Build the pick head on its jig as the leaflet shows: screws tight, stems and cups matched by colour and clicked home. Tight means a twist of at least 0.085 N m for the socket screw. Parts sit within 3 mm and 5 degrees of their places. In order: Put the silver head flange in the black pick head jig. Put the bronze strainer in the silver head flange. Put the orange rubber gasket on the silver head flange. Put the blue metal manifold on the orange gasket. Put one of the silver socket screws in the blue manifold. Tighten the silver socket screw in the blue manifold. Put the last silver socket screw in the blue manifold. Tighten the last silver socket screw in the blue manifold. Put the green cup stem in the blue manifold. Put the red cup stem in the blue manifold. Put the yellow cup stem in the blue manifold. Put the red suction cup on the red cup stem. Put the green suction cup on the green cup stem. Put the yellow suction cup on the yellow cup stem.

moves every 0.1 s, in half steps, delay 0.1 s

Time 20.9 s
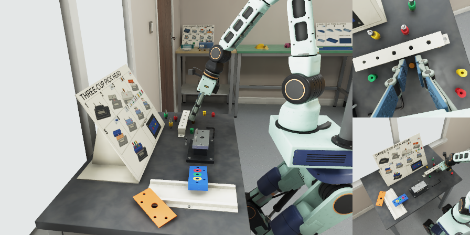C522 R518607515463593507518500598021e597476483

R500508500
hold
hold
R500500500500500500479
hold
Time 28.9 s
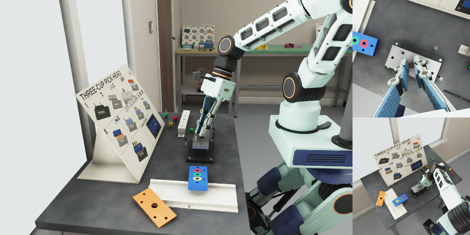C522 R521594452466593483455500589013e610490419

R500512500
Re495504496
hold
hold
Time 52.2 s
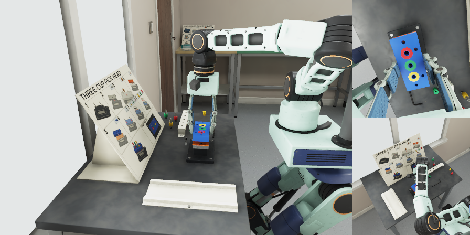C522 R521591451498600499401498515052e590518395

hold
R500510500
R500520500
R500516500
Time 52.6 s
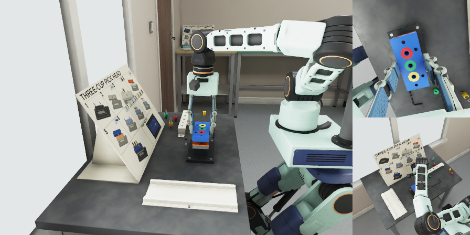C522 R521592451498600500401498515052e590519395

hold
hold
R500502500500500500514
hold
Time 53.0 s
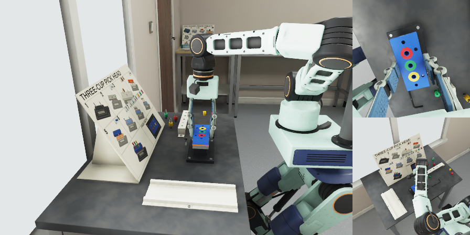C522 R521594451498600500401498515052e589519395

hold
hold
hold
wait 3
R500472500e503494503
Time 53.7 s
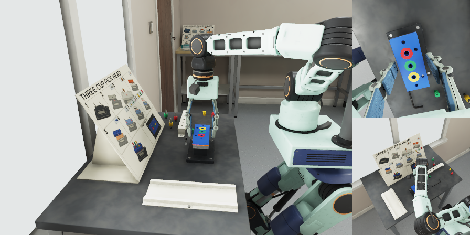C522 R521595451498600500401498515066e589519395

R499446502500494500494e507482509
R493450506500466500500e504466521
R486468514500438500487e497454533
R481486516501422498500e493450538
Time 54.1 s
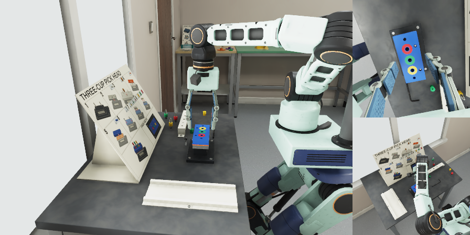C522 R520586452498600500400498505060e591515397

R480498518501418498493e492452540
R480504518502416501500e492456540
R482506519502414501492e494458543
R482506517500414500500e492458546
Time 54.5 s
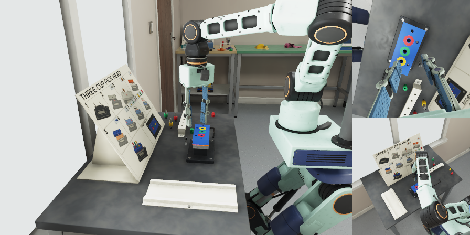C522 R516585456499600500415499447046e589505406

R481506516500414500491e489460548
R480504518500414500500e489462548
R480504518500416500492
R480504518500416500500
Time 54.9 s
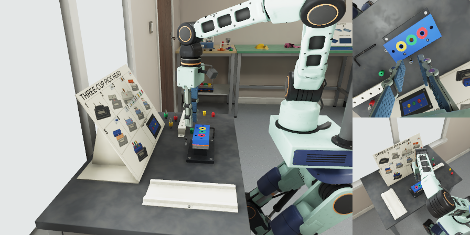C522 R512586459500600500465500406032e586496416

R482504517502418501496
R486514514502436501500
R490528509500454500500
R494540504500476500500
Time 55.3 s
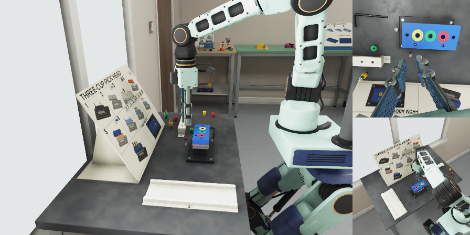C522 R508588463500600500522500402022e583491426

R499540502
R502524501
hold
hold
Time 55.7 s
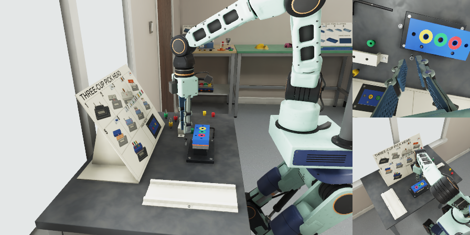C522 R508596464501600500532500405022e580492427

hold
R498518499
R496534499
R496538499
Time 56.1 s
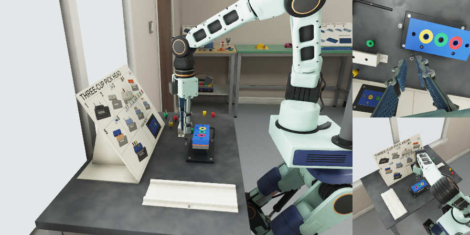C522 R508597464500600500532500405022e579492426

R500532500
R502520501
R500512500
hold
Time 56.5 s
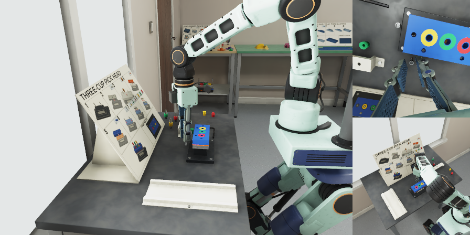C522 R507604463500600500532500405022e576494425

hold
R500498500500500500478
hold
hold
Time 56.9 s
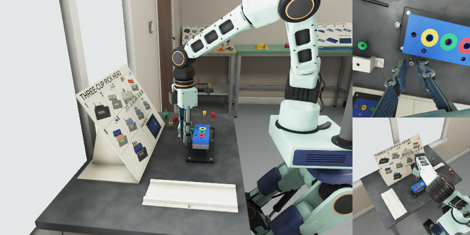C522 R507604463500600500532500405022e576494425

hold
hold
hold
hold
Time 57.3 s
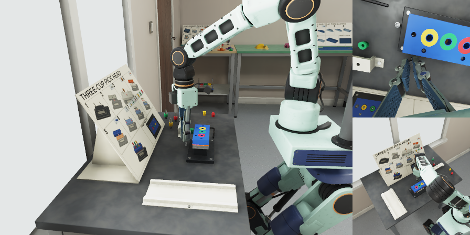C522 R507604463500600500532500405009e576494425

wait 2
R500496500
R500488500
R500470500
R500458500
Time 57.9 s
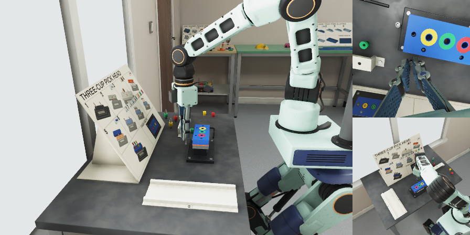C522 R507602463500600500532500405009e576494425

R501460498
R501470498
R500482500
hold
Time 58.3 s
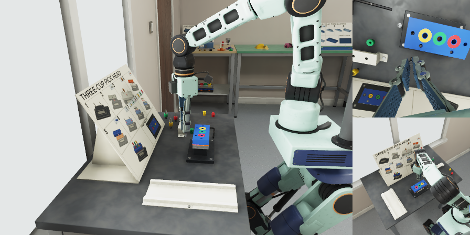C522 R507594463500600500532500405009e580491427

hold
hold
R502488494499480502500
R504474489499460502500
R509460484500442500500
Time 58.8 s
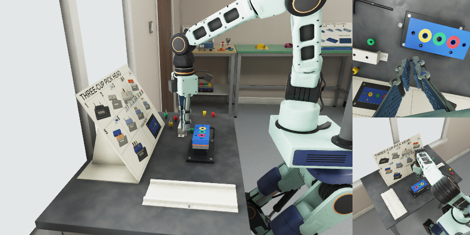C522 R507593463500600500537500407009e581490428

R511454478500428500500
R514458476498418499500
R514464476500416500500
R512474477500416500500
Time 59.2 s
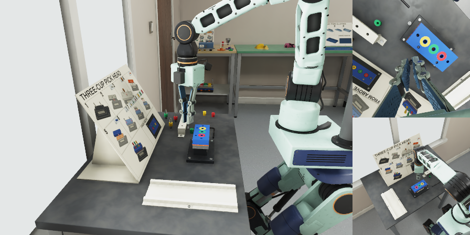C522 R510584459499600500578500438009e590483437

R512482475500416500500
R512488475500416500500
R512492475500416500500
R513498477498416499500
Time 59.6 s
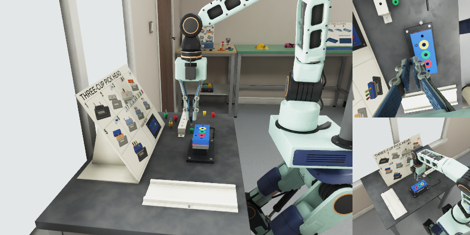C522 R512580453499600500600501496009e595479447

R513502477498414499500
R513502477499416502500
R512502475499416502500
R512504475499416502500
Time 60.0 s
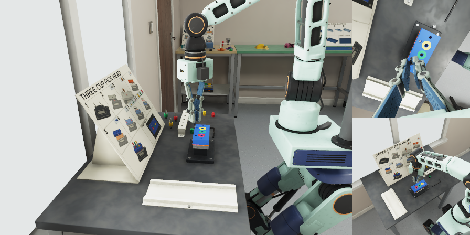C522 R515580448499600499582501557009e597477454

R512508475500416500500
R514508476499416502500
R513508477499420502500
R512508481499432502500
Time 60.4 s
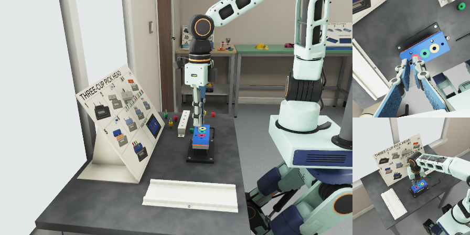C522 R518581443499600499533502595009e598476456

R508508486500450500500e499498508
R503504493500472500500
hold
R500500500500498500500
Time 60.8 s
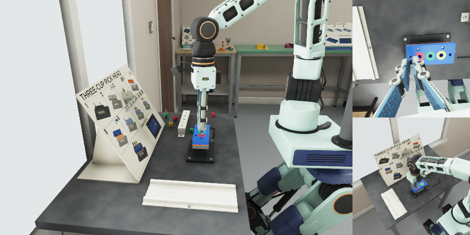C522 R520583440499600498494502600009e598476458

R500500500
hold
hold
R501504498
R501508498
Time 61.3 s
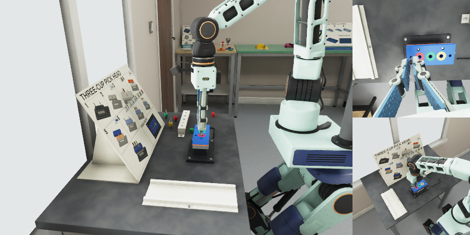C522 R520583440499600498493502600009e598476458

R501510498
R500510500
R502510501
R502510501e496500505
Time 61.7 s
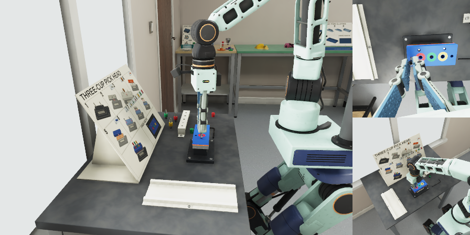C522 R520584439499600498493502600009e598476456

hold
R500502500
hold
hold
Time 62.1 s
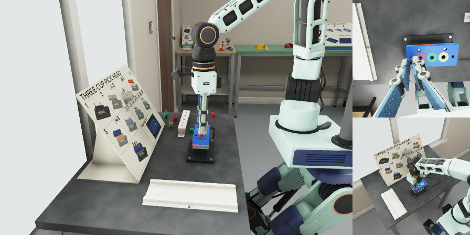C522 R520586439499600498493502600009e597476457

R498508499
R500516500e492502499
R500522500e490500503
R499518502500504500500e491500501
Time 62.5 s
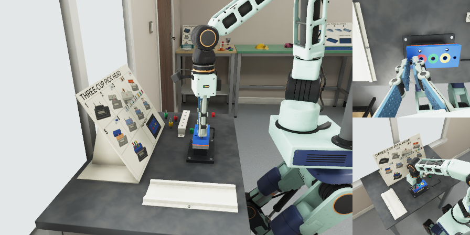C522 R520588439499600498493501600009e596476456

R500512500500526500500e496502488
R500504500500554500500e505504478
R501500498501582498500
R501500498501604496500
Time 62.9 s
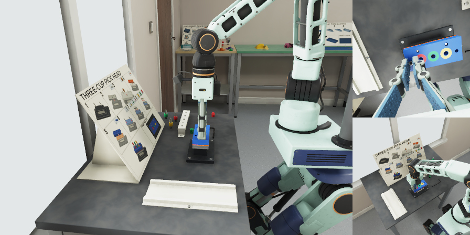C522 R520590439498600498521502598009e596477454

R501500498501614496500
R501500498503614499500e502506475
R501500498503612499500
R499500497501616498500
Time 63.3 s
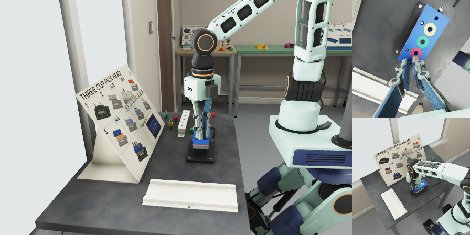C522 R520590439499600500587501549009e596478448

R498500499501614498500e504510463
R498500499502614501500
R500500500502616501500
R500500500502616501500
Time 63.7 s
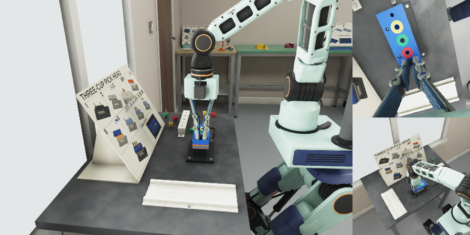C522 R519590439500600500594500466009e597480441

R500500500500616500500
R499500502500614500500e504528441
R499500502503614499500e503530445
R499500502503616499500
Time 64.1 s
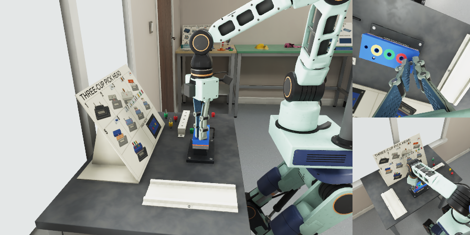C522 R519590439500600500535500406009e599485428

R499500502502616501500
R499500502502614501500
R499500502502616501500
R499502502502614501500
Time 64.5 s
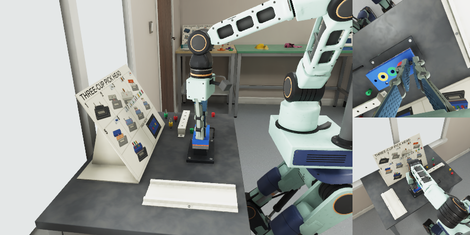C522 R519590439500600500450500413009e599494415

R502502501502614501500e494558441
R502502501502616501500
R502502501502616501500e489562448
R502502501502610501500
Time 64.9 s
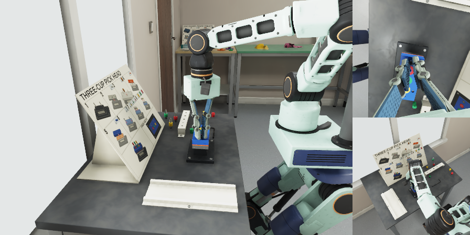C522 R519590439500600500402500482009e598506403

R502502501503592499500
R502502501501570498500e489538478
R500502500500540500500
hold
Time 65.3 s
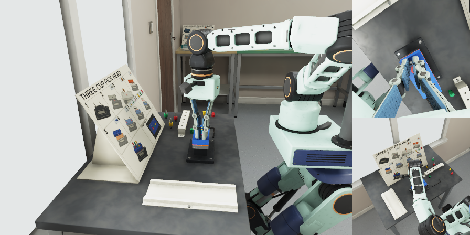C522 R520590439500600500409500542009e596516395

hold
R499502502500500500514
R499502502500500500509
hold
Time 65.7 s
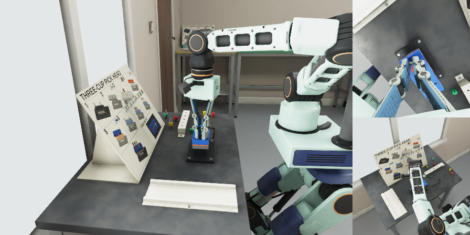C522 R519591439500600500411500545013e596517395

R500500500
hold
hold
R500500500500494500500
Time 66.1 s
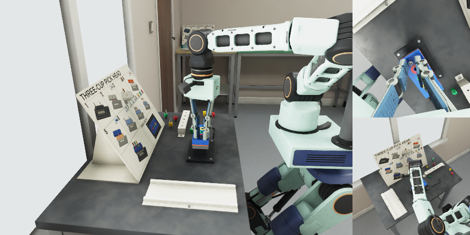C522 R519590440500600500410500544018e596517395

R500500500500472500500
R501498498500446500500e507474516
R499496497500418500500
R499494497500396500500
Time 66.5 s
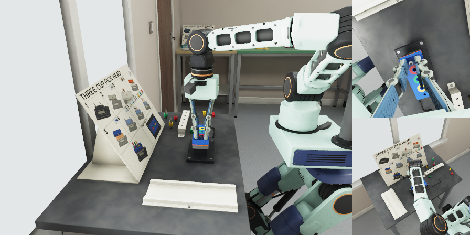C522 R520590439500600500401500517018e597514397

R498494499500386500500e512444544
R501496498498384499500
R501498498498386499500
R500498500500386500500e507446557
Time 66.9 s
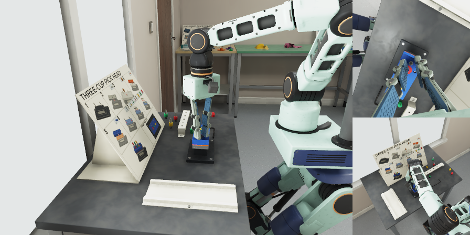C522 R519589439500600500422500437018e599502406

R500500500500386500500
R500500500500384500500
R499500502500384500500
R502500501500384500500
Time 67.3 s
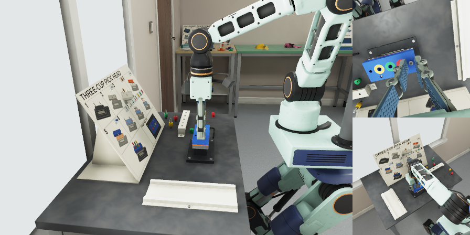C522 R519589439500600500496500400018e600490420

R500500500500384500500
R500500500498386499500
R500500500498388499500
R500500500500386500500
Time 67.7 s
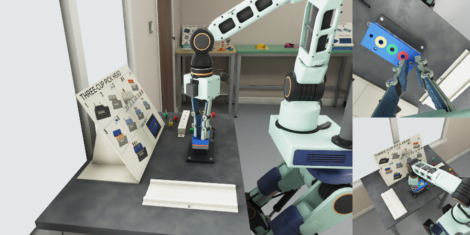C522 R519590439501600500574500432018e598482435

R502500501500384500500
R500500500500386500500
R500502500498386499500
R500502500498386499500
